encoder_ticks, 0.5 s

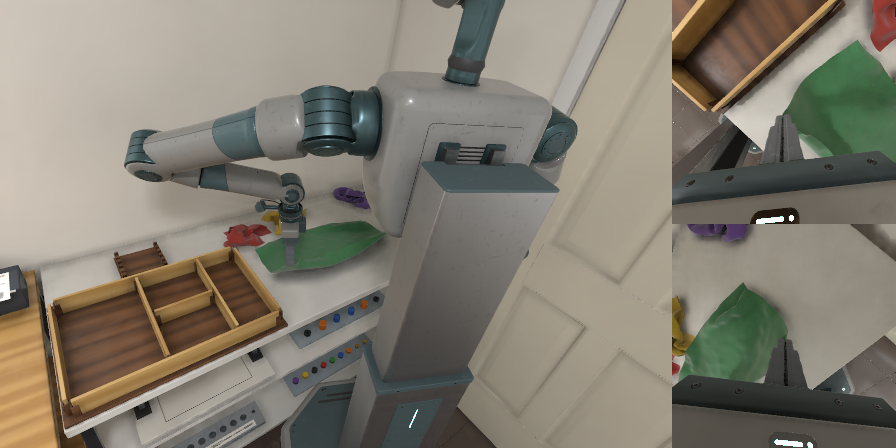R joints 7 21 -20 120 30 -101 -114, 478 -175 106, 19 23 -96, -53 -80 -29, 2. L joints 50 60 -104 140 38 -74 -7, 284 258 105, 1 -5 -100, 99 -11 1, 2. Torso joints 920. Base. Camera -587 392 855, 79 -24 -56, -21 -97 12
2126,2282,1825,3410,2391,902,748,2,2621,2726,862,3639,2482,1203,1965,2,920,0,0,2048

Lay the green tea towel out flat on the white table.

2090,2318,1771,3390,2364,895,702,3,2547,2653,793,3614,2355,1175,1980,0,920,0,0,2048
